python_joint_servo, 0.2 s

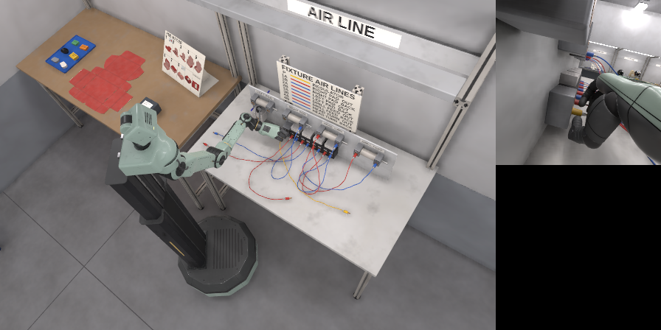R joints -61 32 50 -69 -81 122, 583 454 49, 61 5 -79, 62 -65 44, 13, tips 22 34 129, 23 79 130, 8 52 86, -13 49 77. Torso joints 745. Base. Camera 609 -826 1925, -12 50 -86, 99 -2 -15
arm.servo_j([-1.071, 0.557, 0.872, -1.206, -1.417, 2.132])
arm.gripper.move(0.013)
arm.move_thumb(0.022, 0.034, 0.129)
arm.move_index(0.023, 0.079, 0.130)
arm.move_middle(0.008, 0.052, 0.086)
arm.move_ring(-0.013, 0.049, 0.077)
torso.move(0.745)
base.move(0.000, 0.000, 0.000)

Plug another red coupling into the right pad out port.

arm.servo_j([-1.083, 0.498, 0.999, -1.196, -1.459, 2.080])
arm.gripper.move(0.012)
arm.move_middle(0.008, 0.052, 0.088)
arm.move_ring(-0.013, 0.048, 0.079)
